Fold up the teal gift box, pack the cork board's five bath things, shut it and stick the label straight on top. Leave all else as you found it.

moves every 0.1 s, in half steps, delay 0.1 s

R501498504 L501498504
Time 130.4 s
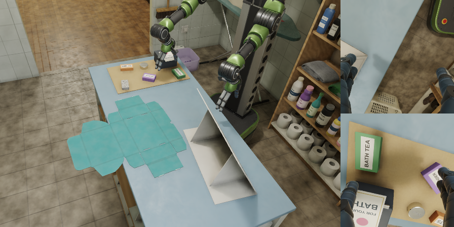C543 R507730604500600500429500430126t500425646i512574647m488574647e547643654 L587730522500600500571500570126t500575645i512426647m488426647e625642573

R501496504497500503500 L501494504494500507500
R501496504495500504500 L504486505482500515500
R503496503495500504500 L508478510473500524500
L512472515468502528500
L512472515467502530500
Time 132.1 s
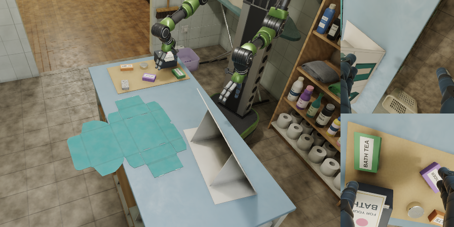C543 R507729605498600498429497430126t500425646i512574647m488574647e549645656 L588723524474593473567537564126t500575645i512426647m488426647e644659596

L501498504
hold
hold
R501498504487500511500 L518484519492500507500
R504496505477500524500 L536470537487500516500
R507484508467500532500 L550460558480500521500
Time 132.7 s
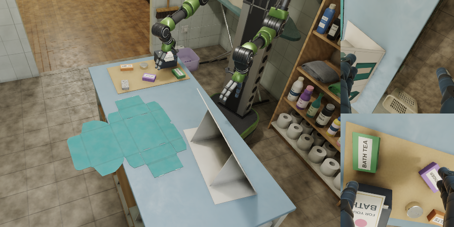C543 R507730604493600493429490430126t500425646i512574647m488574647e552649660 L591722526471591470566541563126t500575645i512426647m488426647e648661601

R511462511463500536500 L553460569479500523500
R519444521463500536500 L547466576480500521500
R532432533463500536500 L539474577482500520500
R552430555467500532500 L534482577
R568436574473500525500 L532488577
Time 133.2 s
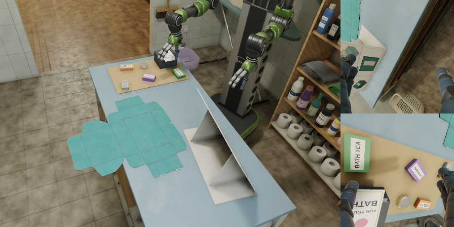C543 R510720607470591471435458436126t500425646i512574647m488574647e567660677 L599715539459582460559557557126t500575645i512426647m488426647e661665619

R570454602481500518500 L532488582
R563472623487500511500 L533488584
R554486638492500507500 L533488584
R552492643494500507500 L533490584
R550492644494500507500 L532490582
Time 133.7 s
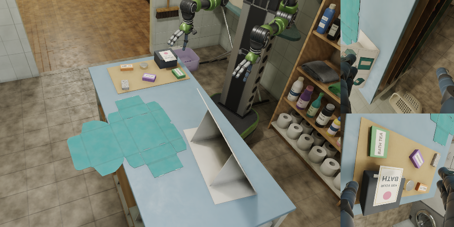C543 R523712629461583461441444442126t500425646i512574647m488574647e589665704 L606713555458581458558559556126t500575645i512426647m488426647e673664634

R548494634496500506500 L528490577
R535494596 L519492555
R520496550499500503500 L510496531
hold
hold
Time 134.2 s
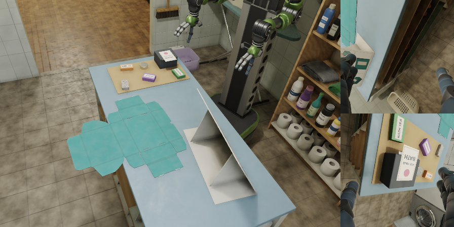C543 R531711650458580458443441443126t500425646i512574647m488574647e608660720 L611711568458581458558559556126t500575645i512426647m488426647e683660643

hold
L500500500
hold
hold
R503500503
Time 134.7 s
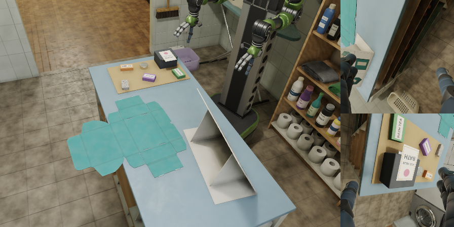C543 R531711650458581458443441443126t500425646i512574647m488574647e608660721 L611711567458581459558559556126t500575645i512426647m488426647e683660643

hold
hold
hold
hold
B498497503
B496492508
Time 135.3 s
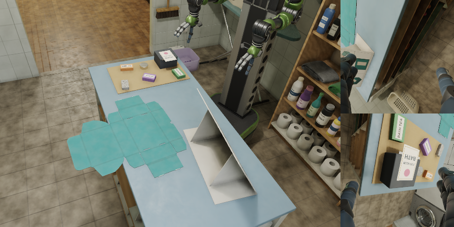C543 R531711650458581458443441443126t500425646i512574647m488574647e608660721 L611711567458581459558559556126t500575645i512426647m488426647e683660643

B493485515
B490479521
L498496507498500501500 B486472527
B483466533
B481461539
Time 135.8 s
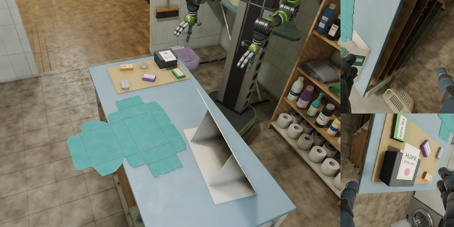C543 R529711654462581455448441439126t500425646i512574647m488574647e601660731 L616711578461581455553559561126t500575645i512426647m488426647e682660660

B479456544
R499500503 B477451548
B475446553
B473442557
B472439560
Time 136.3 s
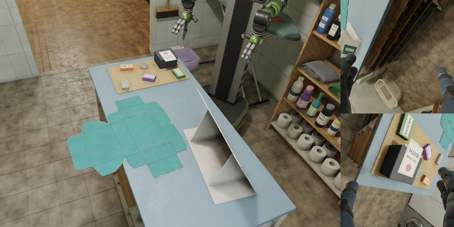C543 R525711661470581449459441430126t500425646i512574647m488574647e581660750 L623711602470581449541559569126t500575645i512426647m488426647e673660694

B471436563
B470433565
B469431567
B468430568
B468430569
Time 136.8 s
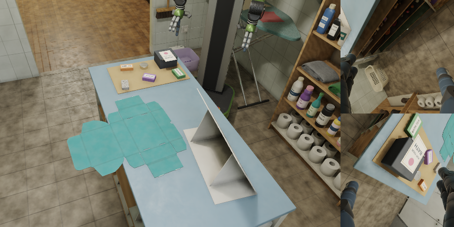C543 R517711669481581444475441424126t500425646i512574647m488574647e557660765 L625711631481580444526559576126t500575645i512426647m488426647e658660727

B468430569
B469430569
B469431568
B470433566
B471436563
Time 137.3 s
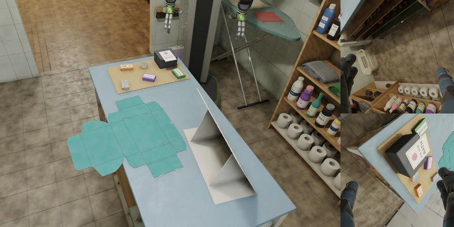C543 R506711676496580441494441420126t500425646i512574647m488574647e522660779 L621711666495580441507560580126t500575645i512426647m488426647e629660767

B472439560
B473442556
B475446552
B477451548
B479457544
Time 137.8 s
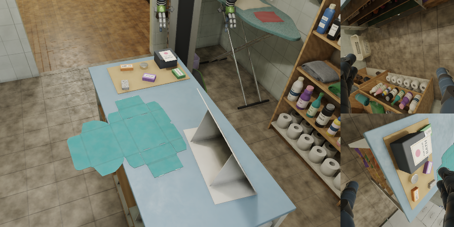C543 R496711679508580441510441420126t500425646i512574647m488574647e490660783 L610711692508580441490560580126t500575645i512426647m488426647e597660794

B482462539
B484467533
B487473527
B489479520
B493485514
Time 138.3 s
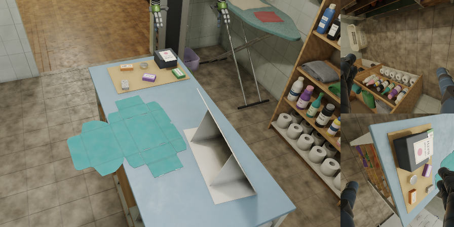C543 R489711680515581443520441422126t500425646i512574647m488574647e467660782 L601711708515580442480559578126t500575645i512426647m488426647e572660808

B496492508
hold
hold
hold
hold
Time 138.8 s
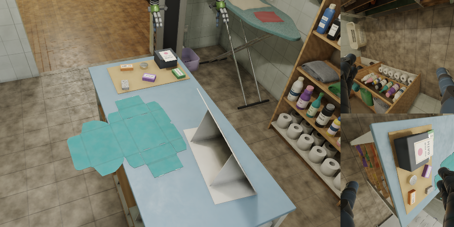C543 R489711680516581443522441422126t500425646i512574647m488574647e465660782 L600711709516580443479559578126t500575645i512426647m488426647e569660809

hold
hold
hold
B499497502
B498492504
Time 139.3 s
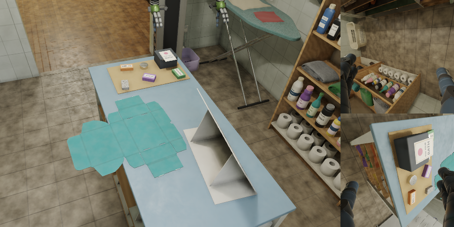C543 R489711680516581443521441422126t500425646i512574647m488574647e465660782 L600711709516580443479559578126t500575645i512426647m488426647e570660809

B496487507
B495483509
B493478511
B492474513
B491470516
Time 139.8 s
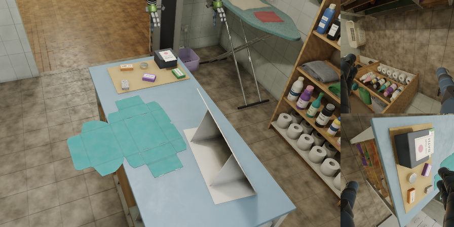C543 R483711679518581444524441423126t500425646i512574647m488574647e455660780 L593711712518581443476559577126t500575645i512426647m488426647e559660811

B490466518
B489461520
B488457522
B487454524
B486450526
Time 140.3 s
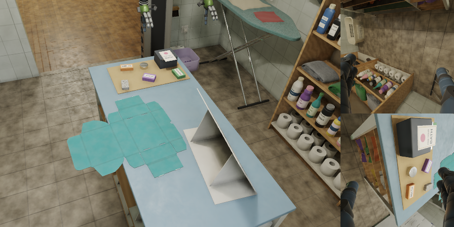C543 R470711676522581445530441425126t500425646i512574647m488574647e435660775 L578711718522580445471559575126t500575645i512426647m488426647e536660814

B485446528
B484443530
B483441531
B483438532
B483435534
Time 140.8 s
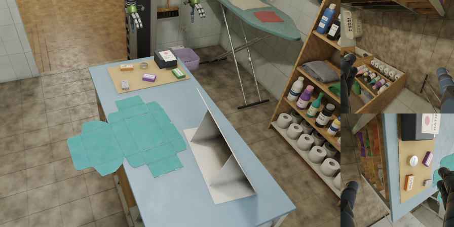C543 R454711672527581447537441428126t500425646i512574647m488574647e412660768 L556711723527580447464559572126t500575645i512426647m488426647e509660815

B482432535
B481430536
B480428537
B480427538
B480425539
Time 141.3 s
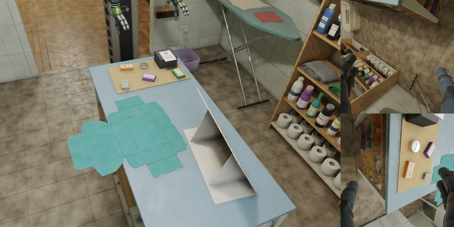C543 R432711663534581451546441434126t500425646i512574647m488574647e379660753 L527711727534580451455559567126t500575645i512426647m488426647e470660812

B480424540
B479423540
B479423540
B479423540
B480423540
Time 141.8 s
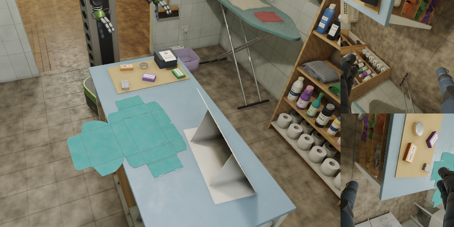C543 R410711650540581457555441441126t500425646i512574647m488574647e345660732 L495711727540580456446559560126t500575645i512426647m488426647e426660803

B479423540
B479423540
B479424539
B480425539
B481427538
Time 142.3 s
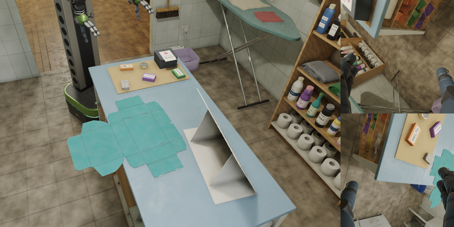C543 R389711634546581463562441449126t500425646i512574647m488574647e313660706 L463711723546580462438559551126t500575645i512426647m488426647e384660788

B481429537
B481431536
B481432535
B482434534
B483437533
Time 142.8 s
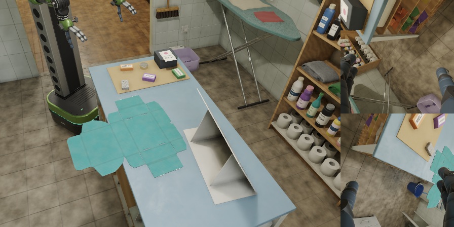C543 R373711617551581469569441458126t500425646i512574647m488574647e288660678 L434711714551580469432559543126t500575645i512426647m488426647e347660769

B484441531
B484444529
B485447527
B486450526
B487454524
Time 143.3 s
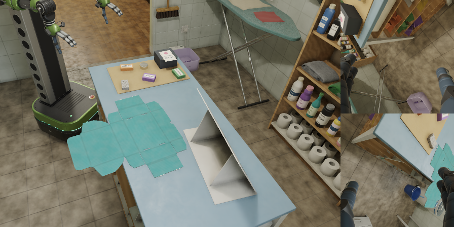C543 R361711602554581475573441465126t500425646i512574647m488574647e270660653 L412711705554580474428559535126t500575645i512426647m488426647e318660749

B488458522
B489462520
B490466518
B491470516
B493474514
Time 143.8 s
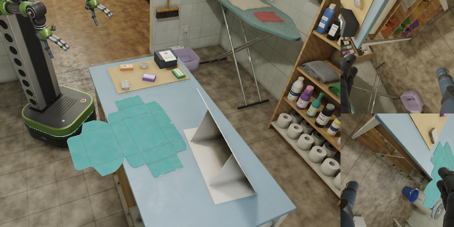C543 R354711590555581479575441471126t500425646i512574647m488574647e259660634 L397711697555580478425559530126t500575645i512426647m488426647e300660734

B494478511
B495483509
B496488506
B497493504
hold
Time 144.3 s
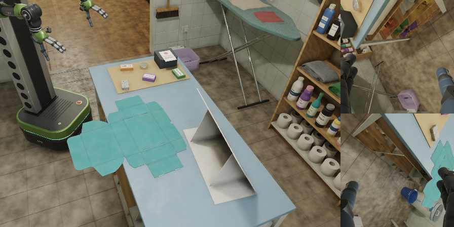C543 R351711585556581481576441473126t500425646i512574647m488574647e254660624 L391711693556580480424559527126t500575645i512426647m488426647e291660726

hold
hold
hold
hold
hold
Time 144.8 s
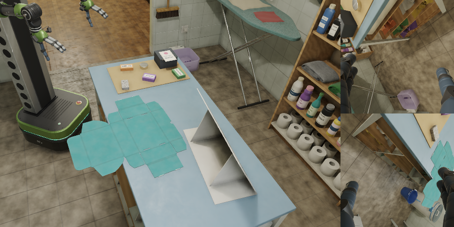C543 R351711585556581481576441473126t500425646i512574647m488574647e254660624 L391711693556580480424559527126t500575645i512426647m488426647e290660725

R508500503528530500500 L503500490476470516500
R519502510557560497500 L510502481452440532500
R529504514579588499500 L516504474437412546500
R534504515584600501500 L519504471434400552500
R536504514584606512500 L517504472438394561500
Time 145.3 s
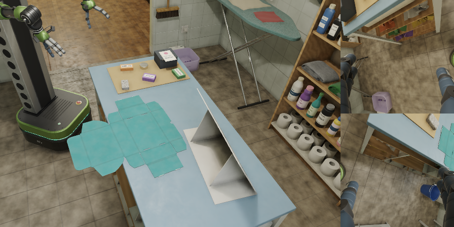C543 R354712587552585487559454434126t500425646i512574647m488574647e259662624 L392712690548585478413546486126t500575645i512426647m488426647e295662721

R533504513585608525500 L514504471444394571500
R532504511584602540500 L515504473455398582500
R532502511583594553500 L517504472465406591500
R535502512575580561500 L519504471478420592500
R535500512563564561500 L517504472486438585500
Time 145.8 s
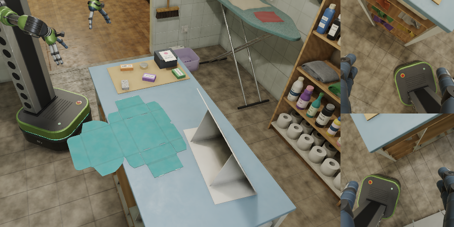C543 R361713590529595511495513401126t500425646i512574647m488574647e273664618 L395713684515595474441487420126t500575645i512426647m488426647e308664717

R523500510541540544500 L512502480494462560500
hold
R498498505
hold
hold
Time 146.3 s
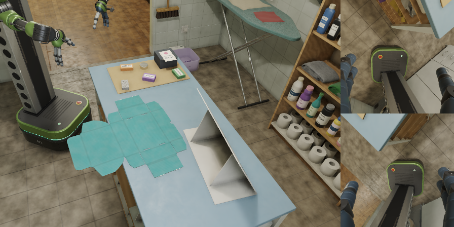C543 R365713592510595529468531411126t500425646i512574647m488574647e284665611 L396714681489595471468469411126t500575645i512426647m488426647e321665716

hold
L502500499
hold
R502500499 L502500499
R500500500 L502502499
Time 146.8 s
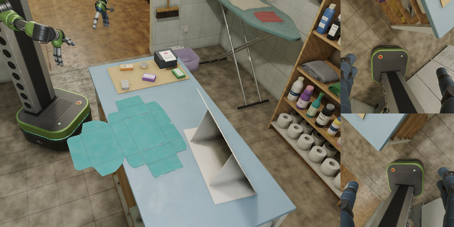C543 R365713591511595529468531410126t500425646i512574647m488574647e284665611 L396714681489595471468469411126t500575645i512426647m488426647e321665716

R500500500
hold
hold
hold
B501498501
B502494503
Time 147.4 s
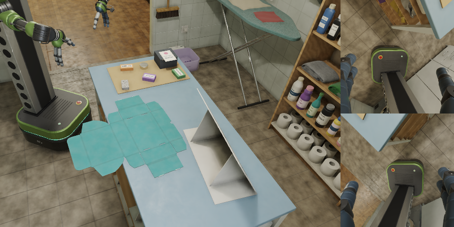C543 R365714591511595529468531410126t500425646i512574647m488574647e284665610 L397714680490595471468469411126t500575645i512426647m488426647e322665716

L498498501 B503490505
B504485507
B505480508
B507475510
B509471513
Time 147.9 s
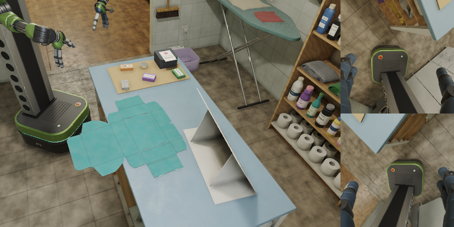C543 R367714586510595529470531410126t500425646i512574647m488574647e285665604 L396714676490595470470469410126t500575645i512426647m488426647e321665711

B510467515
B511462517
B512458518
B514455520
B515451522
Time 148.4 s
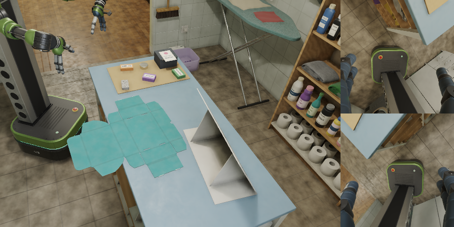C543 R371714572508595530475531408126t500425646i512574647m488574647e288665586 L395714663492595470475469408126t500575645i512426647m488426647e318665695

B516447524
B516444525
B518442526
B519439528
B520436529
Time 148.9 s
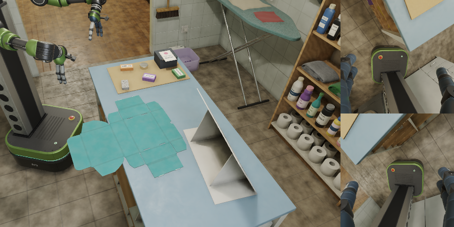C543 R378714550506595530484531406126t500425646i512574647m488574647e294665559 L394714644495595469483469406126t500575645i512426647m488426647e315665669

B520433530
B521431530
B522429531
B523428532
B523427533
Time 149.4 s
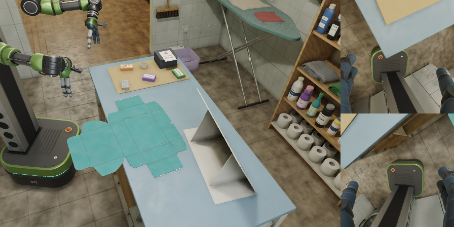C543 R390714525502595531494531405126t500425646i512574647m488574647e306665525 L396714619498595469493469405126t500575645i512426647m488426647e315665637

B523426534
B523425534
B523424534
B523424534
B524425534
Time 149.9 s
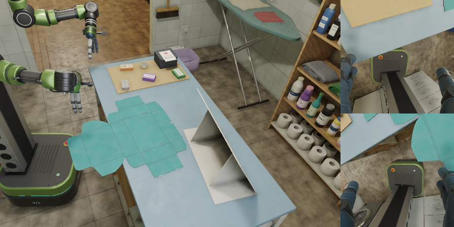C543 R407714499499595531505531405126t500425646i512574647m488574647e323665489 L401714593502595469505469405126t500575645i512426647m488426647e318665601

B524425533
B523426533
B522427533
B522429532
B522430531
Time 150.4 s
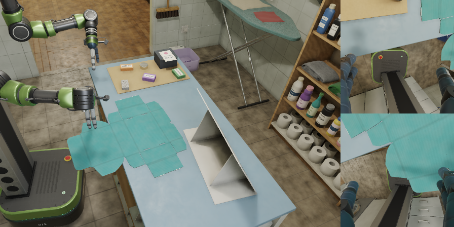C543 R426714475495595531517531406126t500425646i512574647m488574647e344665455 L409714568505595470516469406126t500575645i512426647m488426647e326665566

B521432530
B520434530
B519437528
B519439527
B518442526
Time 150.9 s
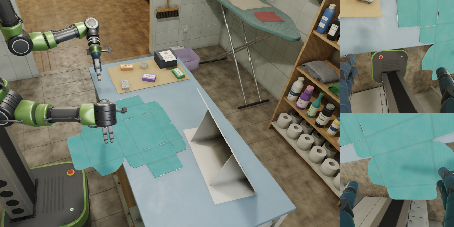C543 R445714456492595530526531409126t500425646i512574647m488574647e366665427 L419714547509595470526469408126t500575645i512426647m488426647e336665535

B517445525
B515449523
B514452521
B513456519
B512460518
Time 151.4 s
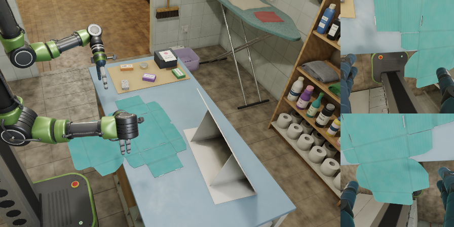C543 R462714442489595529534531411126t500425646i512574647m488574647e386665406 L428714530511595471533469411126t500575645i512426647m488426647e347665511

B511464516
B509468514
B508473512
B507478511
B505482508
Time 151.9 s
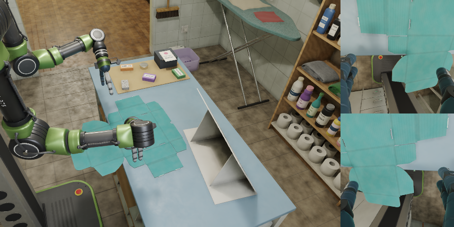C543 R473714434488595529539531413126t500425646i512574647m488574647e400665393 L435714521512595472538469413126t500575645i512426647m488426647e355665496

B504486506
B502491504
hold
hold
hold
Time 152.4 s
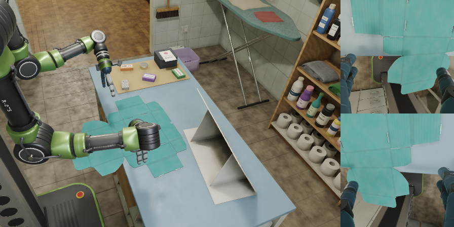C543 R476714432487595528540531414126t500425646i512574647m488574647e405665389 L437714518513595472539469413126t500575645i512426647m488426647e358665491

R496502501 L496502501
R500514500e503514501 L498514501e501514502
R499530498e503532501 L499530498e501532502
R499550498e502548499 L499550498e501548502
R499562498e500554500 L499562498e501554502
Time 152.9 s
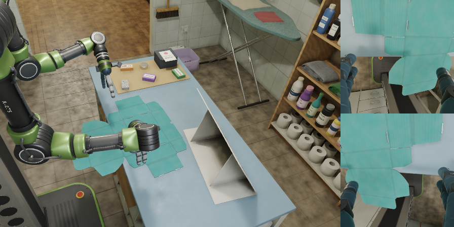C543 R476717433487595528540531414126t500425646i512574647m488574647e405667390 L436717519513595472539469413126t500575645i512426647m488426647e358667492

R497562499e502554499 L497562499e501554502
R498558501e502554499 L497558499e501554502
R498550501e500554500 L497550499e500554500
R497538499e500552500 L497538499e500552500
hold
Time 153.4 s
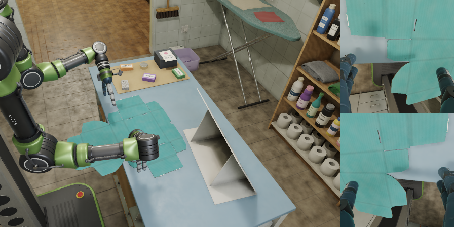C543 R476730433487595528540531414126t500425646i512574647m488574647e405680389 L436730518513595472539469413126t500575645i512426647m488426647e358680491

hold
hold
hold
hold
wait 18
R507520506500498500500t500502500i500498500m500498500 L505520496500498500500t500497500i500503500m500503500
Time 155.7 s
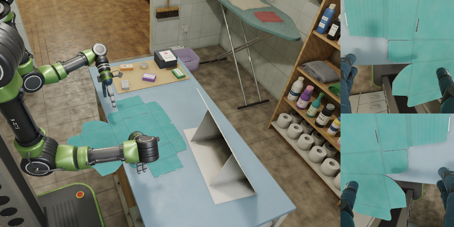C543 R476731433487595528540531414126t500425646i512574647m488574647e405682389 L436731518513595472539469413126t500575645i512426647m488426647e358682491

R513540512500496500500t500511500i500489500m500489500 L510540494500496500500t500489500i500511500m500511500
R517558517t500512500i500488500m500488500 L514560492500494500500t500488500i500512500m500512500
R516564519500496500500t500511500i500489500m500489500 L516566492500494500500t500489500i500511500m500511500
R506570521t500510499i500490499m500490499 L515572488t500489500i500511500m500511500
R496574523t500511500i500489500m500489500 L511574485t500489500i500511500m500511500
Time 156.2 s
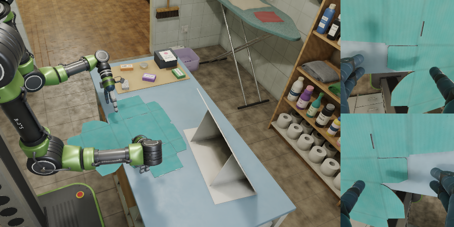C543 R479742436486595528542531415103t500439646i512559647m488559647e410682390 L439742517513595472542469415103t500561646i512441647m488441647e359682492

R492568518t500511500i500489500m500489500 L508568486t500489500i500511500m500511500
R492556512t500512500i500488500m500488500 L504556488t500489500i500511500m500511500
R491546510t500511496i500487494m500487494 L502550484t500489496i500513494m500513494
R489542515t500511492i500486492m500486492 L505546481t500489492i500514491m500515491
R485538521t500513486i500483487m500482487 L509542473t500488487i500517487m500519487
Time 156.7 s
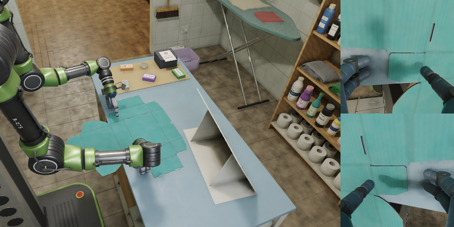C543 R478749438489596524543527414069t500457643i512542641m488543640e412681391 L440749516513597477543474413070t500543643i512457640m488456640e360682493

R485524523t500512487i500487490m500485491 L511528472t500488487i500515491m500516491
R487512516t500510491i500495495m500494495 L506514478t500490490i500506495m500506495
R488500509t500504495i500497498m500497498 L502504482t500496495i500503499m500503499
R490494506502500499500t500498501i500499500 L497498488499500498500t500502500i500501500m500501500
R491490506497500499500t500500501i500495499m500495499 L497492488503500501500t500500501i500504500m500504500
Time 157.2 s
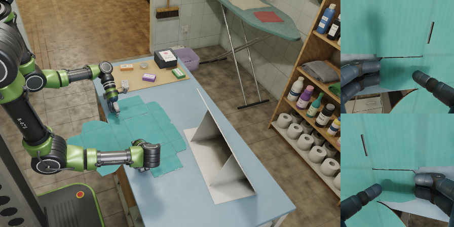C543 R477752441487596527542530414046t500469630i512532631m488532631e411682391 L442753513513596474543471414045t500531630i512468630m488468630e360682493

R494484507491500495500t500501501 L498486490509500505500t500499501
R494478507486500492500 L503480490514500508500
R493472509480500488500 L504474488519500510500
R490468513476500488500 L505470485523500510500
R489468515473500485500 L505466481527500513500
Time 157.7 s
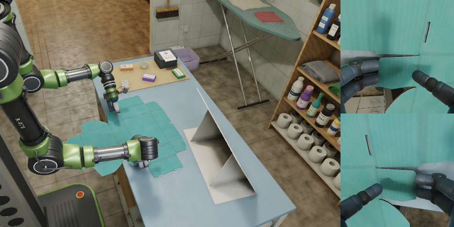C543 R477749441492598518544519412046t500470631i512533631m488533631e408682391 L442750512509598483544481412047t500531631i512467631m488467631e358682491

R486468518471500486500 L508466476529500514500
R485470523470500484500 L511468472530500516500
R482472526471500486500 L514472469530500516500
R482476531473500485500 L517476466527500515500
R478478532475500486500 L518478465524500512500
